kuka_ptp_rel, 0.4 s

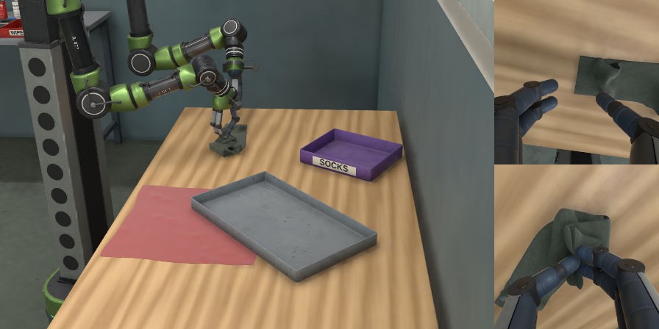R joints -27 1 106 20 -72 149, 460 8 60, -1 -1 -100, -54 -84 1, 0, tips 0 -5 143, 12 8 145, -12 7 145. L joints 11 -5 118 41 -104 109, 429 215 100, 0 0 -100, 27 -96 0, 45, tips 0 32 146, 12 -30 147, -12 -30 147. Torso joints 658. Base. Camera 1129 -1854 877, -28 86 -43, 96 29 -3

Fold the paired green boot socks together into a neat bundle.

R: PTP_REL {A1 -1.32, A2 2.10, A3 -4.48, A4 -0.21, A5 2.47, A6 -0.16}
R: GRIP(9.0)
R: SET_thumb({thumb_x 0.0, thumb_y -18.2, thumb_z 5.7})
R: SET_index({index_x 0.0, index_y 15.0, index_z 4.0})
R: SET_middle({middle_x 0.0, middle_y 14.8, middle_z 3.3})
